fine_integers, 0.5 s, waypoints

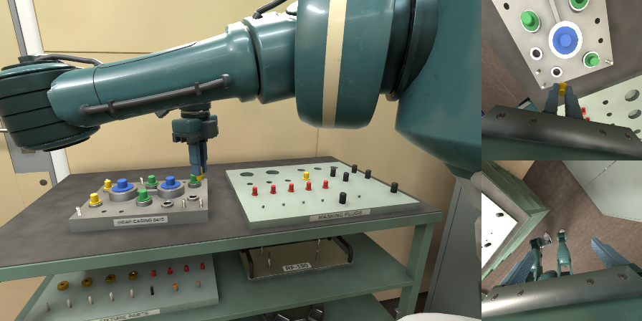R 341 -187 249, 0 0 -100, 0 -100 0, 110. L 224 497 104, 1 -1 -100, 99 -11 1, 13. Base. Camera -270 210 292, 90 33 -29, 34 -94 -1
34076,-18673,24915,-31403,14,-4,11000,22449,49676,10408,23367,20851,-3,1296,0,0,0

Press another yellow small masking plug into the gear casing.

34073,-18701,24841,-31409,15,6,11000,16371,54709,7793,23420,20903,-7,0,6,-1,-1
